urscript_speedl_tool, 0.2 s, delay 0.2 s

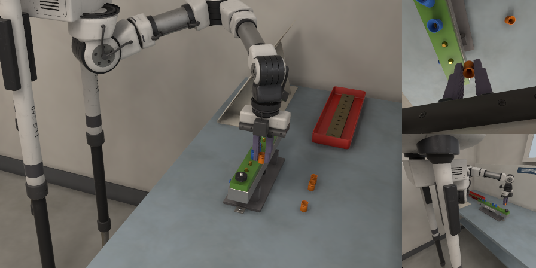R 167 643 1089, 2 100 0, 93 -2 -36, 17. Base. Camera 797, 1 47 88, 100 -3 0

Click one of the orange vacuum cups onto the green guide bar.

speedl(in_tool([0.003, -0.028, 0.035, 0.00, 0.00, 0.00]), a=5)
rq_move(255)
set_base([0.000, 0.000, 0.00])
